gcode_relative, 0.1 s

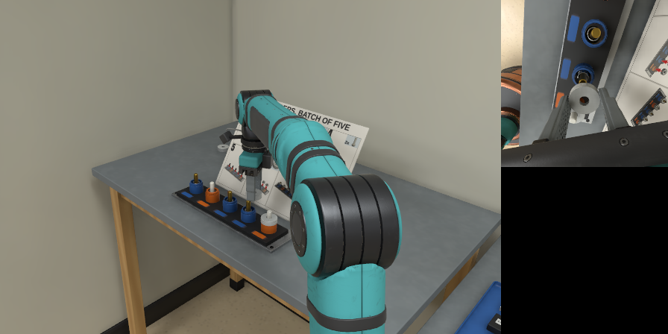R 211 715 105, 0 0 -100, 64 77 0, 41. Base. Camera -196 -215 664, 35 83 -43, 92 -39 1

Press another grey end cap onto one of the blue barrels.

G91 G1 X0.0 Y0.0 Z0.0 A0.0 B0.0 C0.0 S32.5
